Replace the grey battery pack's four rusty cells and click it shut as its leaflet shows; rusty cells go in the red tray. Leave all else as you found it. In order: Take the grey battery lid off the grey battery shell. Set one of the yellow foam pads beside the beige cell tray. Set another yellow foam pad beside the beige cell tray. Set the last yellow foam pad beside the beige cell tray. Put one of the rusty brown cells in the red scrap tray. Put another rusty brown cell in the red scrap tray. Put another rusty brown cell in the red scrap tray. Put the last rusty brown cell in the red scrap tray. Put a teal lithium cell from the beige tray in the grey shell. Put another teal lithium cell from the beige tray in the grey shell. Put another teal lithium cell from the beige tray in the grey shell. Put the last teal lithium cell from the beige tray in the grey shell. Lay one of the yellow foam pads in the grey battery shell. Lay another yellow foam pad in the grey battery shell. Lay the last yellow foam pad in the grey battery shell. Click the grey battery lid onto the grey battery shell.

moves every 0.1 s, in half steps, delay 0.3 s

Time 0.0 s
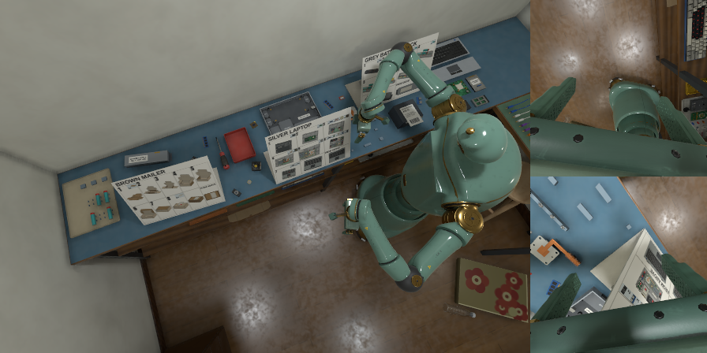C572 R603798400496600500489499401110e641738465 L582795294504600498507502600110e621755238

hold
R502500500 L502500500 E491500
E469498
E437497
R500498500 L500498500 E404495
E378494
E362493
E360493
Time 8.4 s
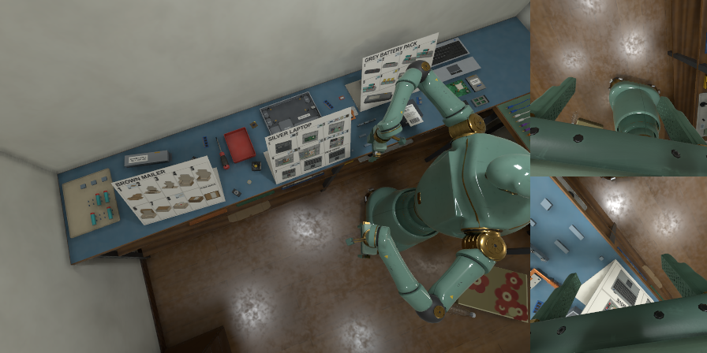C572 R622798369496600500489499401110e659738434 L601794264504600498507502600110e639755208

B483522500
B488516500
B494508500
B498503498
B499502492
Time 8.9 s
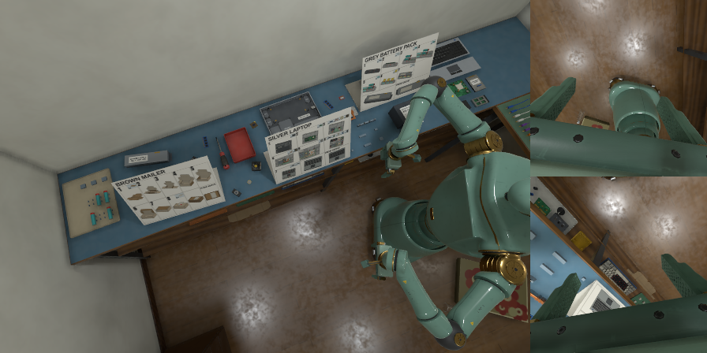C572 R631798354496600500489499401110e668738419 L610794249504600498507502600110e649755192

B498502483
B496504475
B495506466
B494507458
B493509452
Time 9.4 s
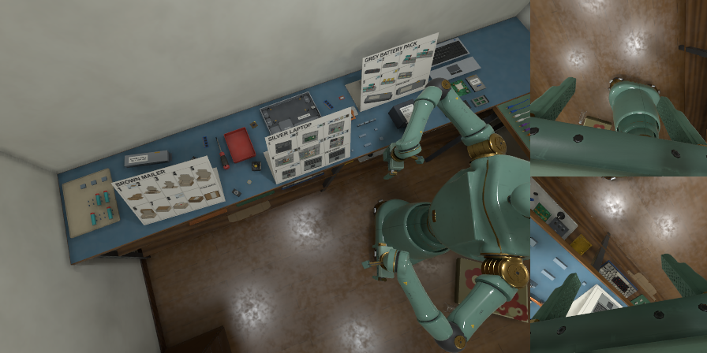C572 R635798357496600500484499401110e675738420 L609795253504600498512502599110e645755195

B492510445
B491511439
B490513434
B490514429
B489514425
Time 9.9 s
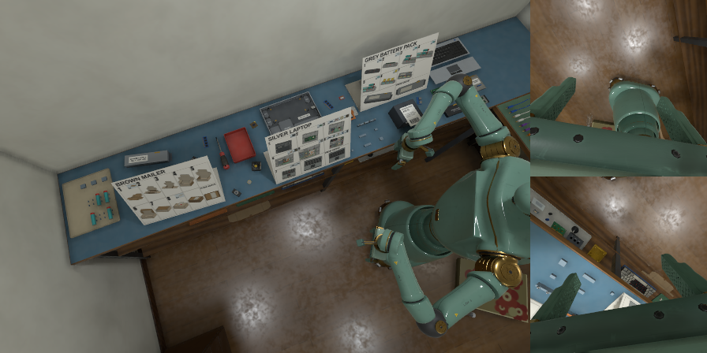C572 R649798369496600501468499405110e703738424 L606795271503600497529502596110e629755209

B489514422
B489515421
B488515420
B488515420
B489515421
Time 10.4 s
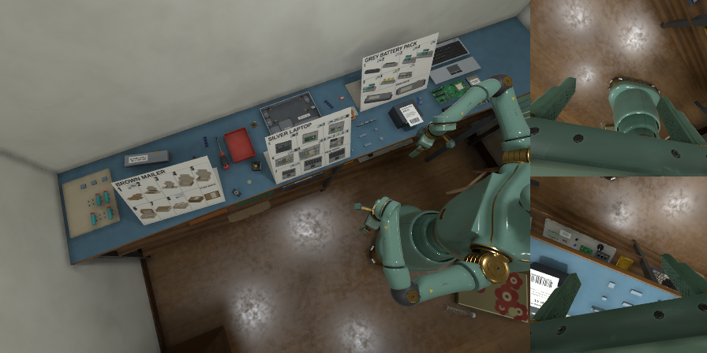C572 R679798384496600502440499420110e744738420 L608794304502600496557502582110e612755235

B489515423
B489514425
B489513429
B490512434
B491511439
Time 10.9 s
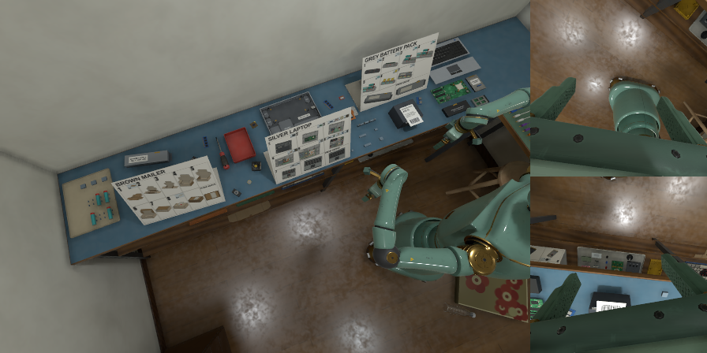C572 R708798388497600503420499440110e785738403 L617795330501600496577502564110e603755266

B492511445
B493509452
B494507458
B495506466
B496505475
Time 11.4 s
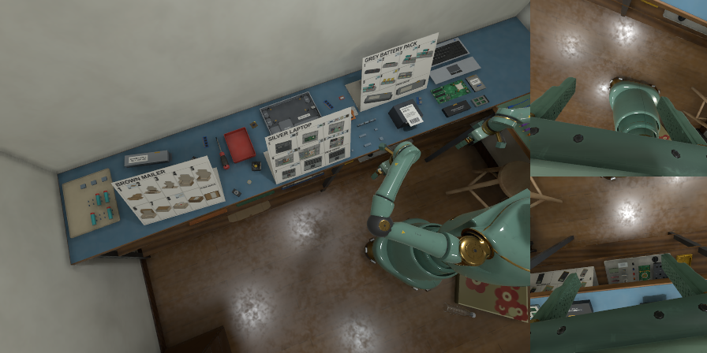C572 R735798384498600504408499462110e810738383 L633795352500600495591502542110e602755291

B497503483
B499502491
hold
hold
hold
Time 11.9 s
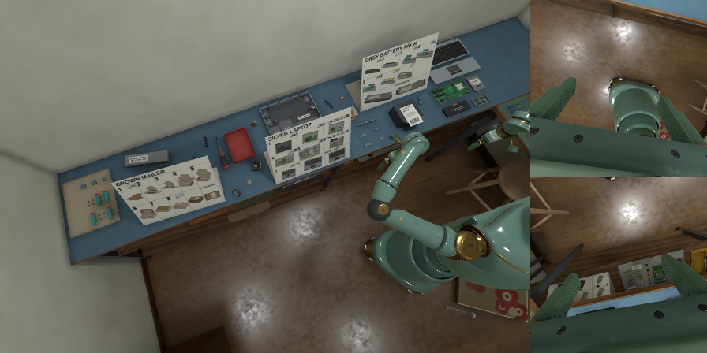C572 R744798382498600504405499470110e819738374 L640794358500600496594502534110e603755300

hold
hold
hold
E493500
E474499
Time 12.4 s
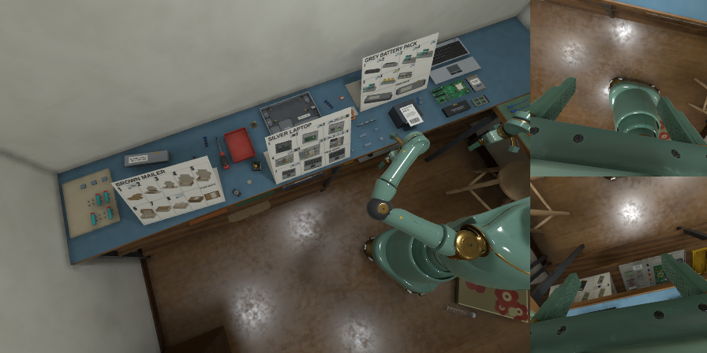C572 R744798382498600504405499470110e819738374 L639795358500600496594502534110e603755300

E445498
E414497
E385497
E363496
E349495
E344495
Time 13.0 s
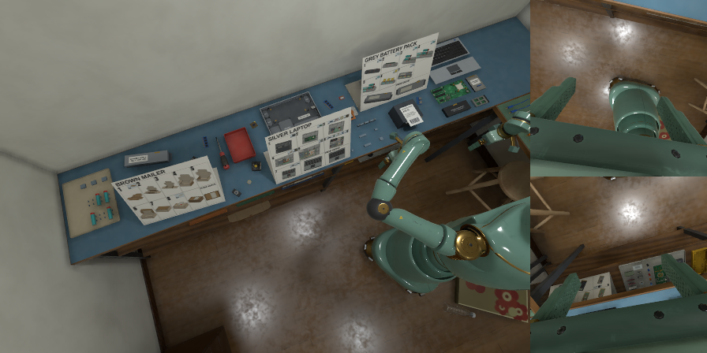C572 R744798382498600504405499470110e819738374 L639795358500600496594502534110e603755300

E348495
E360495
E380496
E408497
E441498
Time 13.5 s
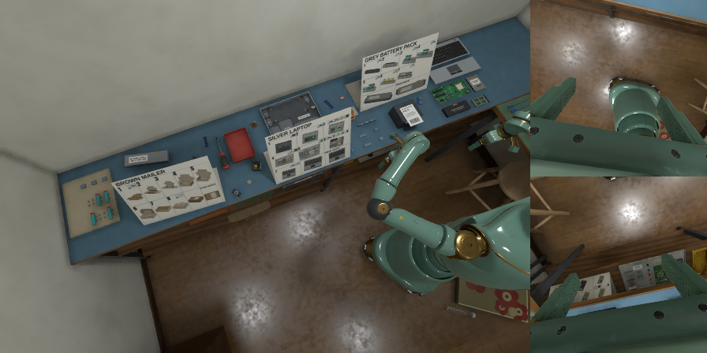C572 R744798382498600504405499470110e819738374 L639795358500600496594502534110e603755300

hold
hold
hold
hold
hold
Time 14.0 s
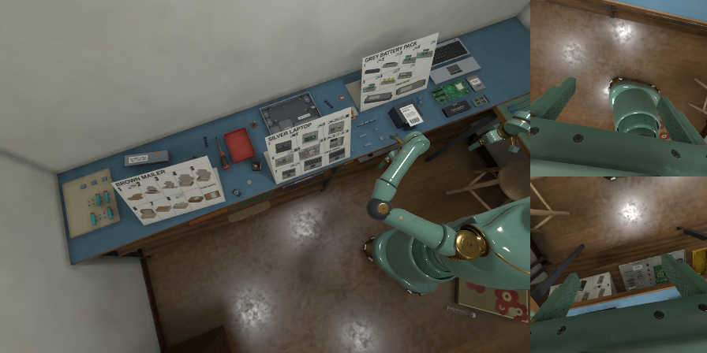C572 R744798382498600504405499470110e819738374 L639795358500600496594502534110e603755300

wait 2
E509500
E533500
E566500
E598500
E621500
E630500
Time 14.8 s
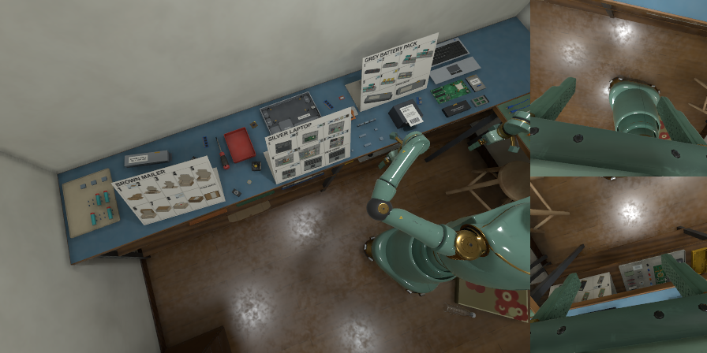C572 R744798382498600504405499470110e819738374 L639795358500600496594502534110e603755300

E623500
E602500
E568500
hold
hold
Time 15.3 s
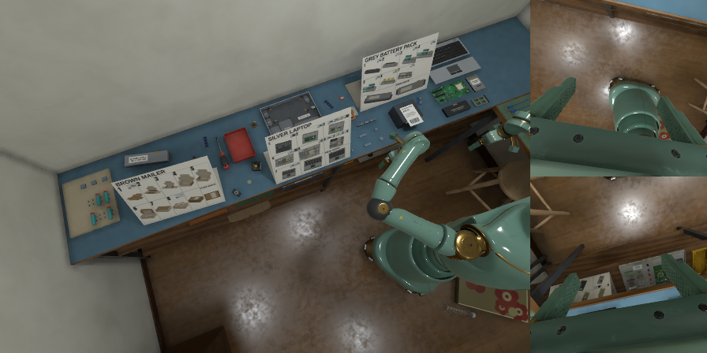C572 R744798382498600504405499470110e819738374 L639795358500600496594502534110e603755300

hold
hold
hold
hold
hold
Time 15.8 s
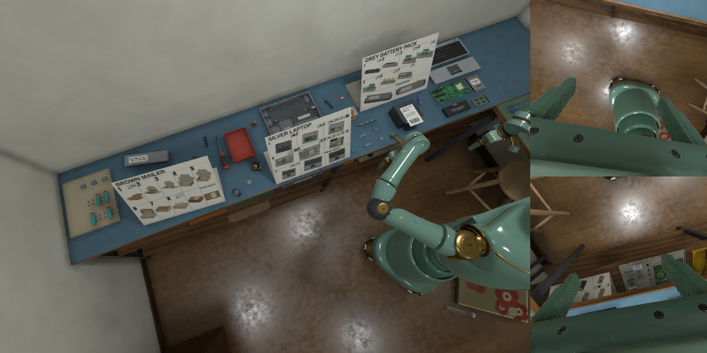C572 R744798382498600504405499470110e819738374 L639795358500600496594502534110e603755300

R499496498 L499496498
R501488497e501490497 L501488497e501482497
R501480497e500480494 L501480497e504466494
R501472497e499472492 L501470497e506458492
R501464497e499466490 L501464497e506456492
R500458500e501462489 L500458500e508450491
R500450500e500454487 L500450500e508444493
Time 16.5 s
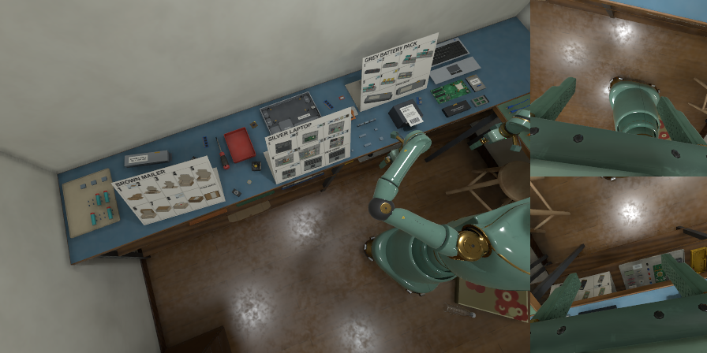C572 R744793381498600504405499470110e818734373 L639789358500600496594502534110e604748299

R501456497e501458489 L501454497e508452493
R501460497e501460489 L501458497e508456493
R500456500503500501500e501454489 L500456500503500501500e508450493
R500454500e500452487 L500456500e508448493
R501458497500500500500e499458490 L501458497e507456496
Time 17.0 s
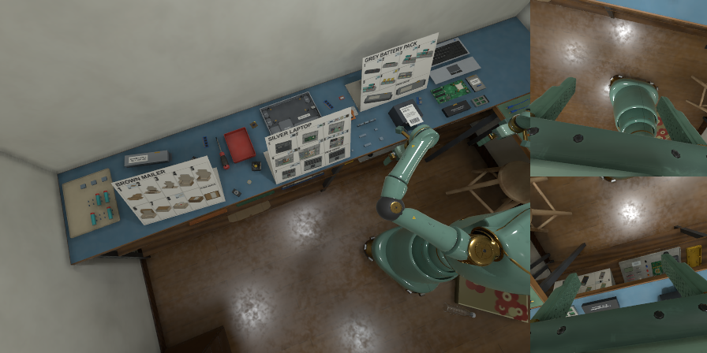C572 R744782381498600504405499470110e818722370 L639778358500600496594502534110e606734297

R500466500e497468492 L502466499e507464496
R500472500e498470494 L500470500e506468498
R500468500e498466494 L500468500e506464498
R501460497e499460492 L499460498e507456496
R501458497e499458492 L501460497e507456496
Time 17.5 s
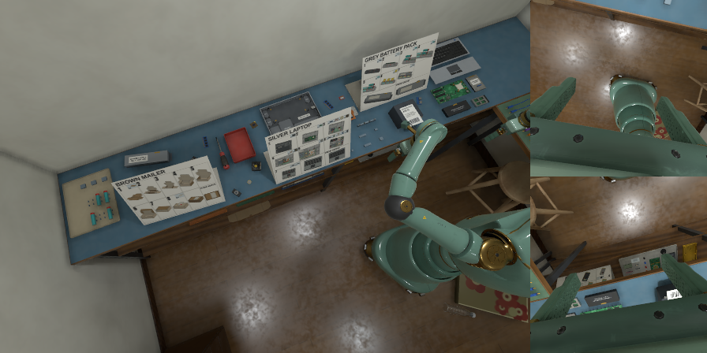C572 R744770382498600504405499470110e818711367 L639767358499600496594502534110e608723296

R500458500e497458492 L502458499e508456497
R501460502e497458492 L500460500e508456497
R500464500e498460494 L500462500e506458498
R499460498e498458494 L500460500e506456498
R499456498e497456492 L499456498e506452498
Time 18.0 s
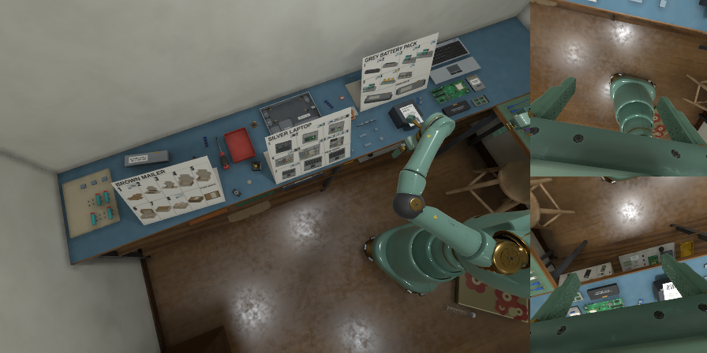C572 R744760382498600504405499470110e817700365 L640757358499600496594502534110e610710295

R501462497e498462494 L499462498e506462498
R502464499e498464494 L500464500e504462501
R501466502e499464496 L500466500e506464498
R500462500e499462496 L502462499e506460498
R499456498e498456494 L502458499e506454500
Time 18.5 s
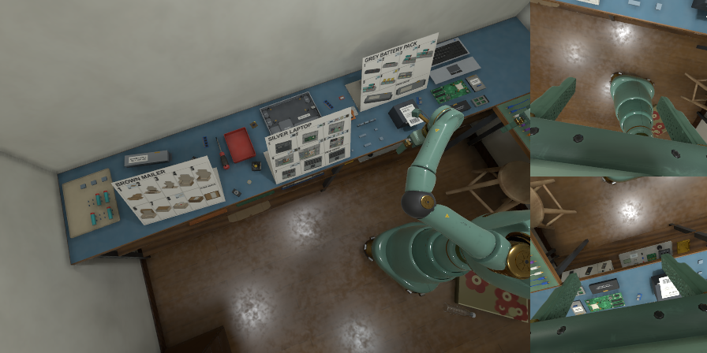C572 R744749382498600504405499470110e817688363 L639746358499600496594502534110e612699294

R501460497e498458494 L499460498e506456500
R500464500e499464496 L499464498499500498500e504462499
R500462500e497462497 L500462500e504462501
R500462500e497460497 L500462500e504460501
R500462500e497460497 L501462497e504458501
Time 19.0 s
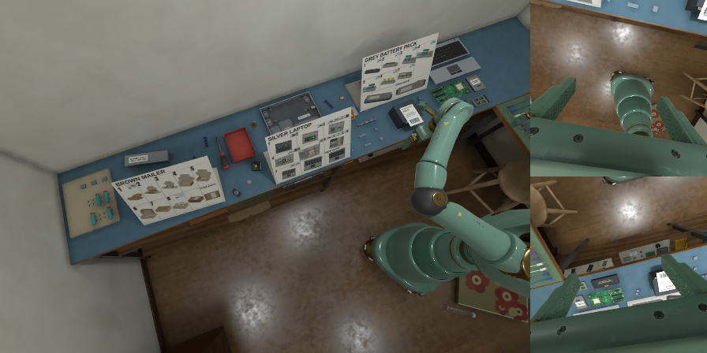C572 R744739382498600504405499470110e816678362 L639736358500600496594502534110e613687293

R499464498e497462497 L501464497e504460501
R501470497e499468498 L500470500e504464501
R502480499e500474500 L500478500e503472501
R500488500 L500488500e503480501
Re498494501 Le501492502
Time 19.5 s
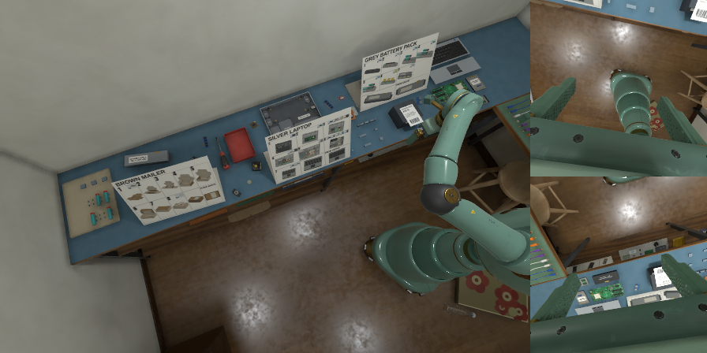C572 R744729382498600504405499470110e816667361 L639725358500600496594501534110e614677293

hold
R500498500500500500500
hold
hold
hold
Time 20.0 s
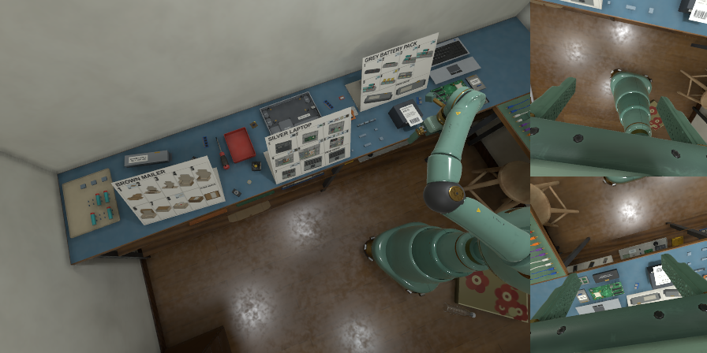C572 R744728382498600504405499470110e816665361 L639725358500600496594501534110e614674293

B500503500
L500498500498500501500 B501507500
B502511500
L497500499500500500500 B503515501
R497498499 B504519501
B504523501
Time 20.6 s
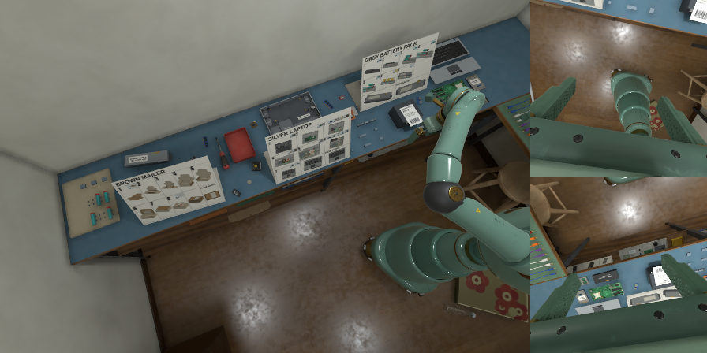C572 R742728381498600504405499470110e813665361 L637724358500600495594502534110e611674293

B504527501
B505531501
B506534501
B507538501
B508541502
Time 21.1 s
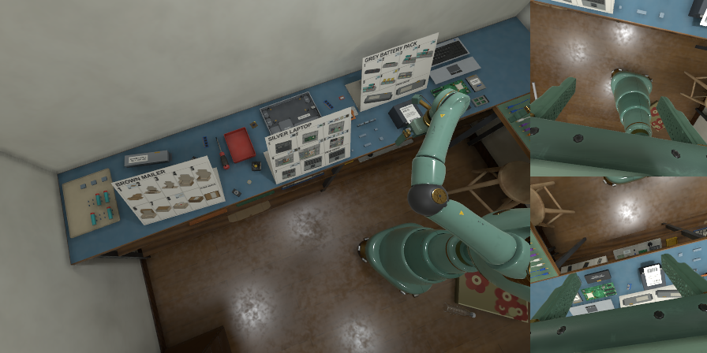C572 R729728380498600504405499470110e799665359 L625724356500600495594502534110e598674290

B508544502
B508547502
B509550502
B509552502
L497500499 B509554502
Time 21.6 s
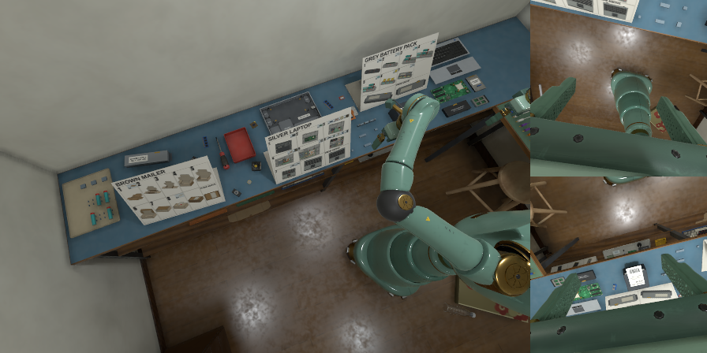C572 R706728376498600504405499469110e775665356 L601725352500600495594502535110e574674286

B510557502
B510558502
B510559503
B511561503
B511563502
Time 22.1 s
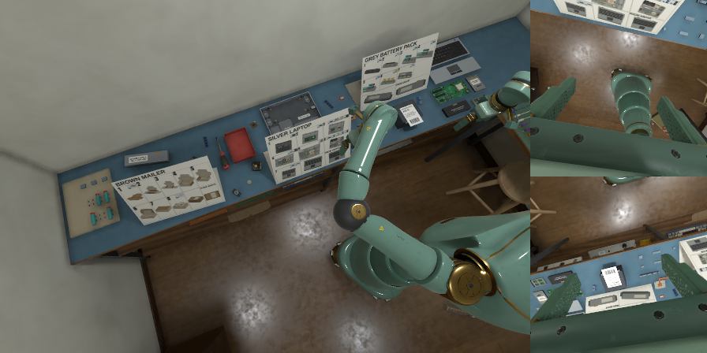C572 R671728371498600504405499468110e743665351 L567725345500600495593502535110e543674280

B511563502
B511563503
B511564503
B511564502
B511563502
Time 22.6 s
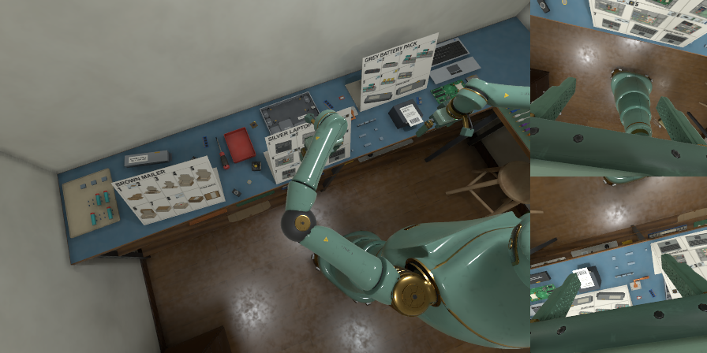C572 R635728365498600504406499467110e707665346 L531725338500600495593502536110e508674272

B511563503
B511562503
B511561502
B511560502
B510558503
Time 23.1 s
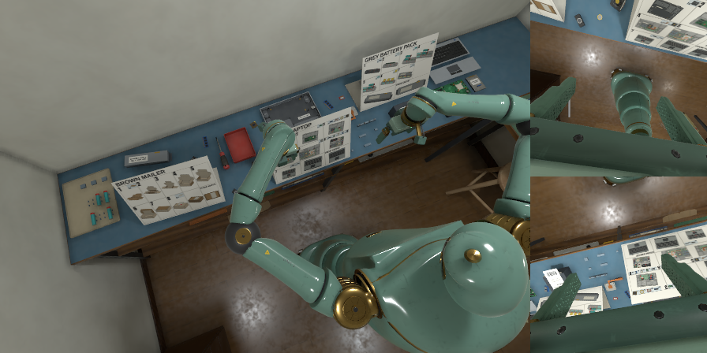C572 R599728358498600504406499466110e671665341 L495725331500600495593502537110e472674265

B509556503
B510554502
B510552502
B508549502
B508546502
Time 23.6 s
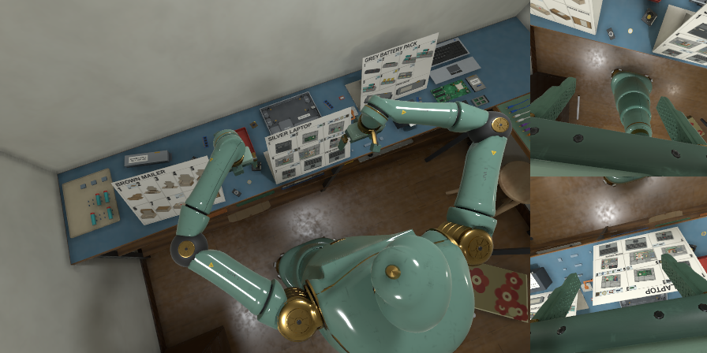C572 R568728353498600504406499466110e638665335 L465725324500600495592502538110e440674258

B508544502
B507541501
B506537501
B506534501
B506530501
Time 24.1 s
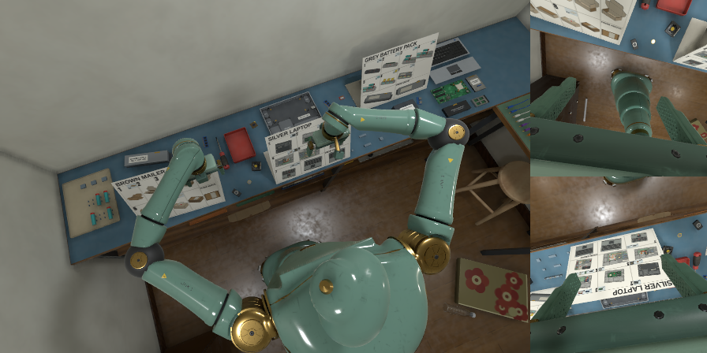C572 R539728347498600504406499465110e612665331 L436725318500600495592502539110e414674252

B505526501
B504523501
B503519501
B502515501
B502511501
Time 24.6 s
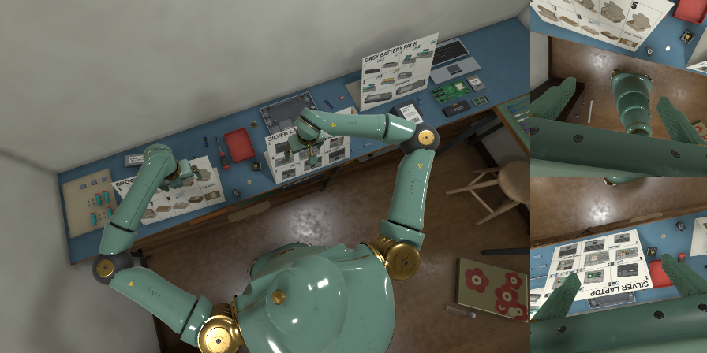C572 R524728344498600504407499464110e596665328 L421725315500600495592502539110e398674248

B501506500
hold
hold
hold
hold
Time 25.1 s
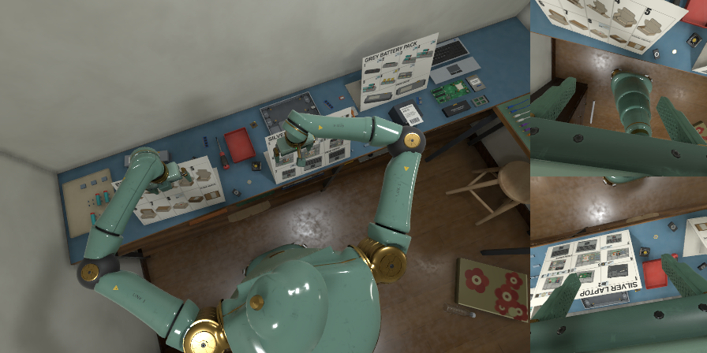C572 R517728343498600504407499464110e591665327 L414725313500600495592502539110e393674247

hold
hold
hold
E498500
E482505
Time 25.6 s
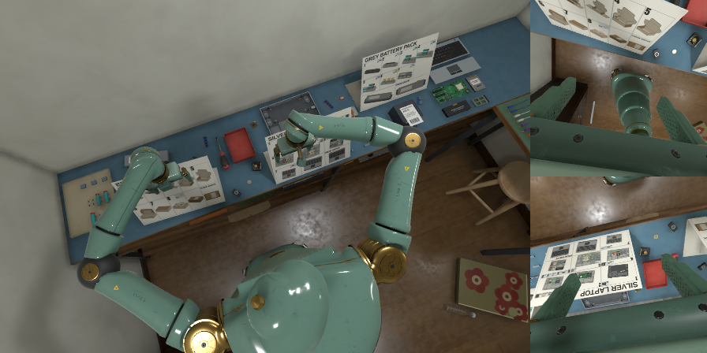C572 R518728343498600504407499464110e591665327 L414725313500600495592502539110e393674247

E453513
E419522
E393529
E381532
E387530
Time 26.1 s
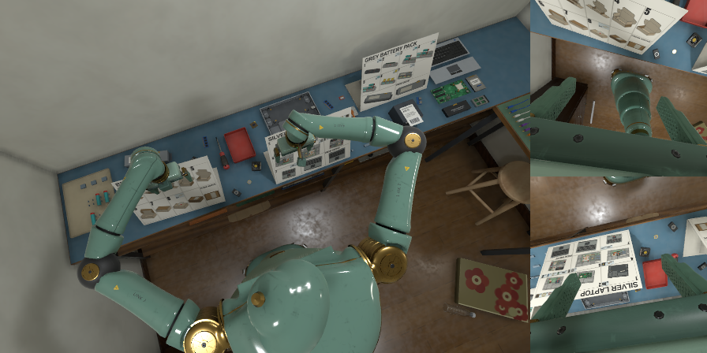C572 R518728343498600504407499464110e591665327 L415725313500600495592502539110e393674247

E410524
E445515
hold
hold
hold
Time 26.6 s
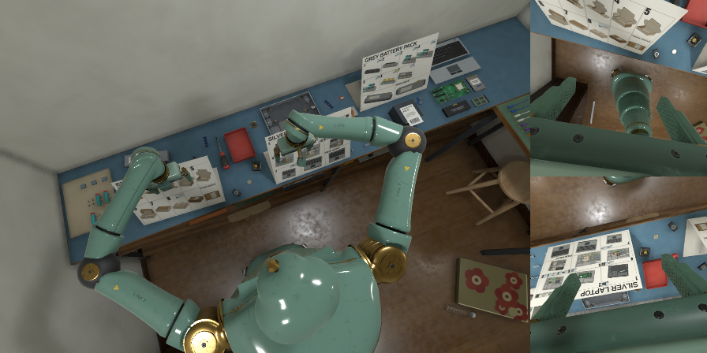C572 R518728343498600504407499464110e591665327 L415725313500600495592502539110e393674247

hold
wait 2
E499502
E494519
E485548
E476578
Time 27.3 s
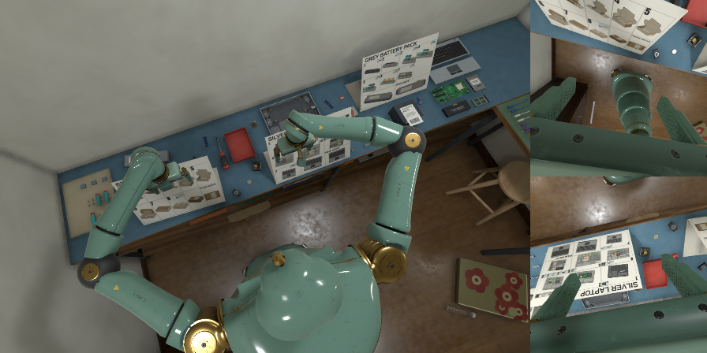C572 R518728343498600504407499464110e591665327 L415725313500600495592502539110e393674247

E472594
E473589
E481563
hold
hold
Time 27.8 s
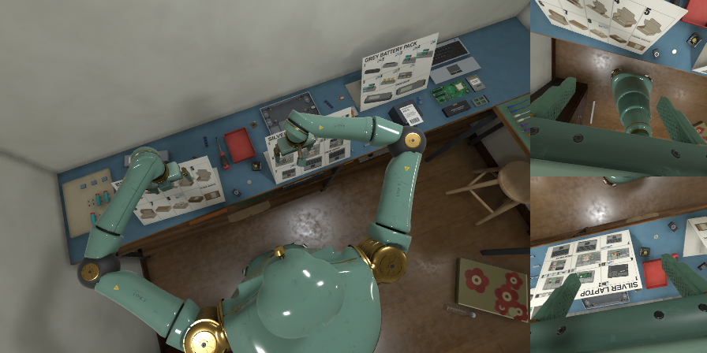C572 R518728343498600504407499464110e591665327 L415725313500600495592502539110e393674247

hold
hold
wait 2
L494498499500508500500
L487498499500516500500
L483498499500524500500
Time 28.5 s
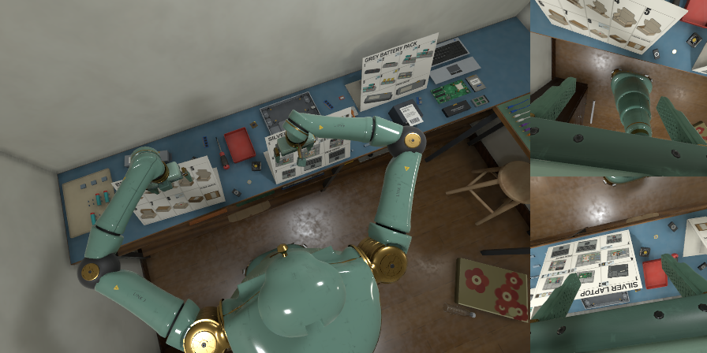C572 R518728343498600504407499464110e591665327 L415725313500600495592502539110e393674247

L478498500500530500500
L474500500500534500500
L474502500500534500500
L474502500500534500500
L475500502502534501500
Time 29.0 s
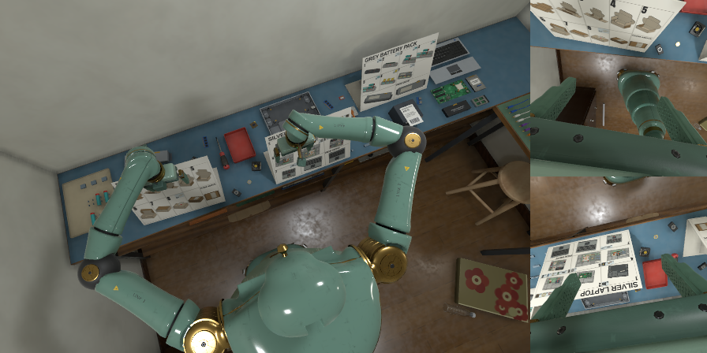C572 R518728343498600504407499464110e591665327 L409724314499600495599502516110e393676246

L473500502502534501500
L474500500500534500500
L474498500500532500500
L473498502499534502500
L474498500499534502500
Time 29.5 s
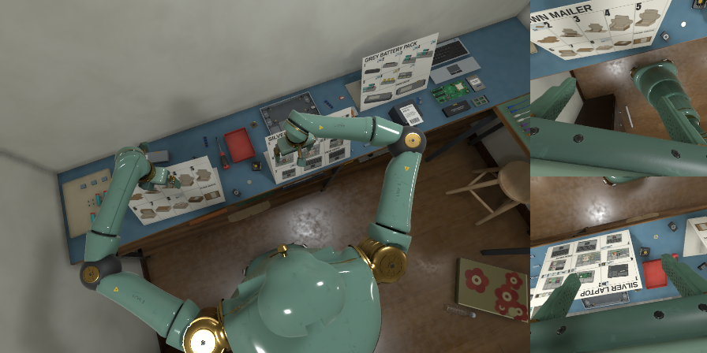C572 R518728343498600504407499464110e591665327 L401725315498600496599501486110e392680245

L474498500500534500500
L474500500502534501500
L474502500502532501500
L474500500500532500500
L474498500500534500500
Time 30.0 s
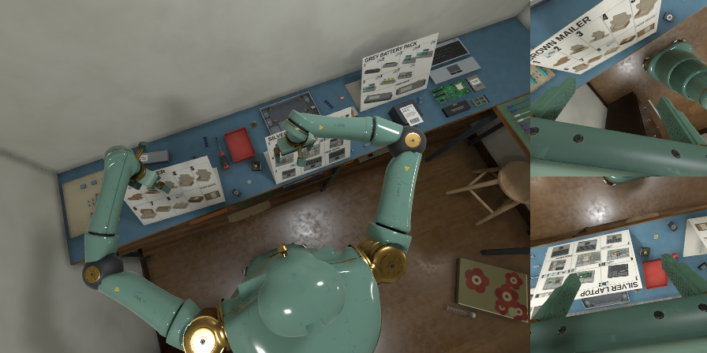C572 R518728343498600504407499464110e591665327 L393725316497600497587502451110e392682245

L476498501500534500500
L478500501499534502500
L478500501501534503500
L475498502502534501500
L473498502500532500500
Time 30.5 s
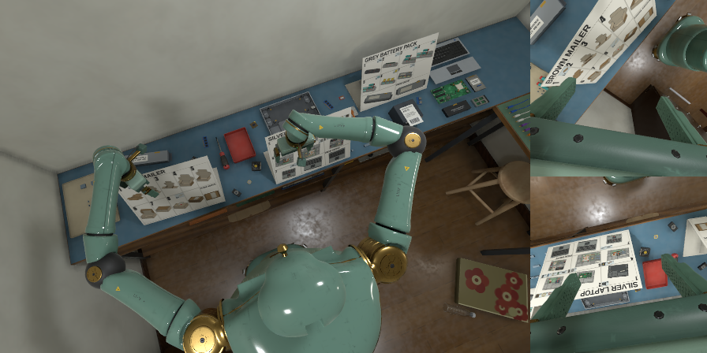C572 R518728343498600504407499464110e591665327 L386725317496600498567501425110e392684247

L476498501500532500500
L480500500500526500500
L485498500500518500500
L492498499501510503500
hold
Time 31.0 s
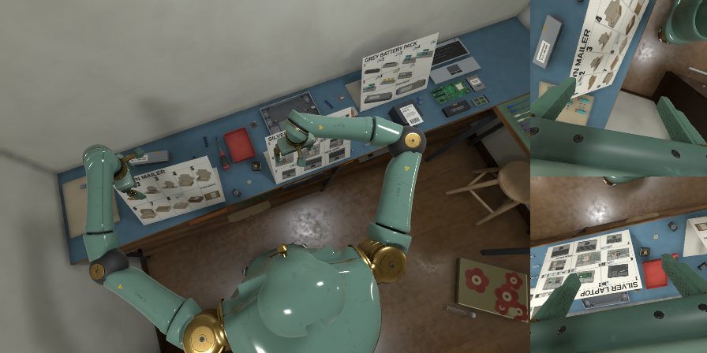C572 R518728343498600504407499464110e591665327 L379724319496600500543501410110e393686249

L500498500500500500500
hold
hold
L501500498
B502502500
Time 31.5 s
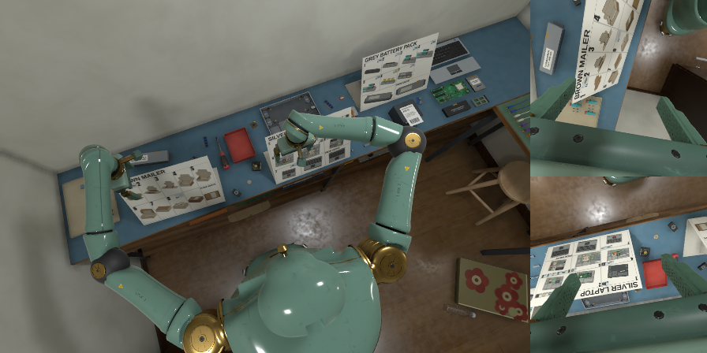C572 R518728343498600504407499464110e591665327 L378724319496600500537502407110e394686249

B505504500
B509506500
B512509499
B515511499
B518513499
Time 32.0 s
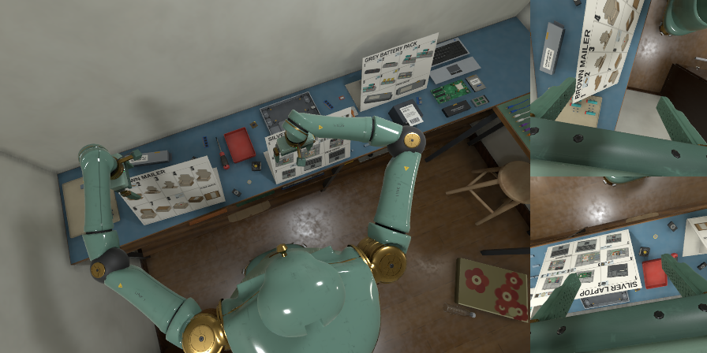C572 R516728344497600504407499464110e588665328 L376724320496600500537502407110e391686250

B520515499
B522517499
B524518499
B525518499
B525519500
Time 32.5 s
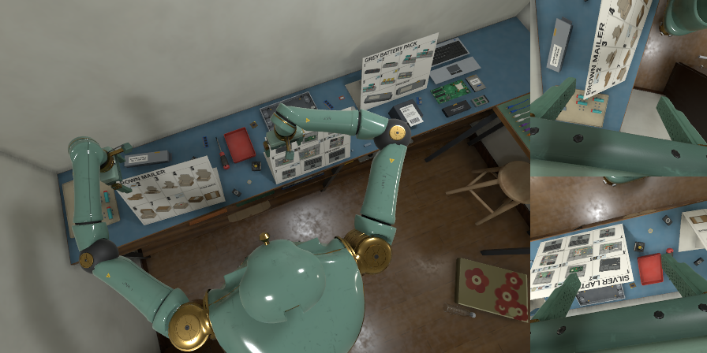C572 R505728351498600504406499465110e578665335 L365724328496600500537502407110e380686257

B524519499
B524517499
B523516499
B520515499
B518514499
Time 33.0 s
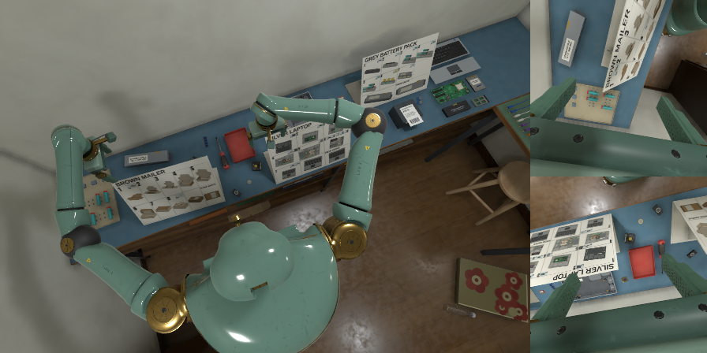C572 R491728360498600504406499465110e564665343 L351725337496600500536502407110e366686267

B515512500
B512509500
B509506500
B505504500
hold
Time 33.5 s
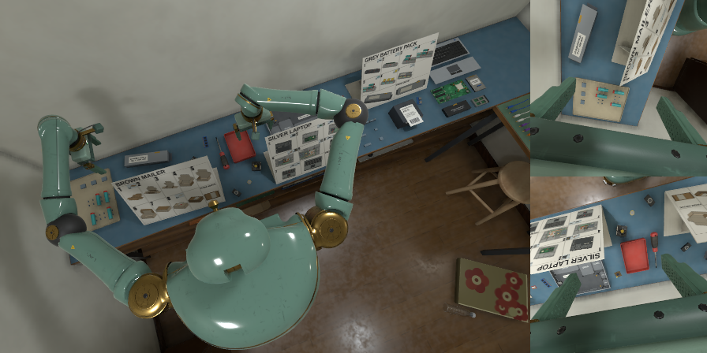C572 R481728366498600504406499465110e554665349 L341725344496600500536502407110e356686273

B501500500
B501501500
B502502500
B503502499
B503502499
